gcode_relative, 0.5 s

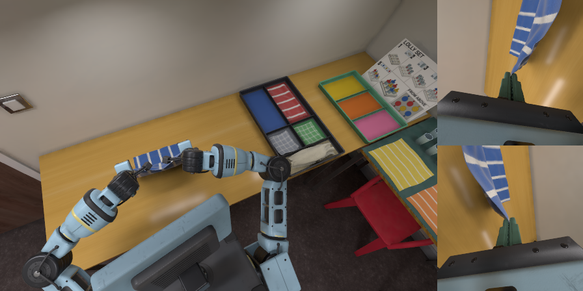R 598 -121 1075, 60 0 -80, 80 0 60, 1. L 601 110 1077, 60 0 -80, -80 1 -60, 2. Base. Camera 167 -47 1943, 41 -22 -89, -41 -91 4

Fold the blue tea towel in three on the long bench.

T1 G91 G1 X-36.5 Y0.0 Z-32.5 A-0.2 B5.2 C0.0 S0.0
T2 G91 G1 X-40.7 Y-0.4 Z-36.7 A-0.2 B4.8 C0.0 S0.0
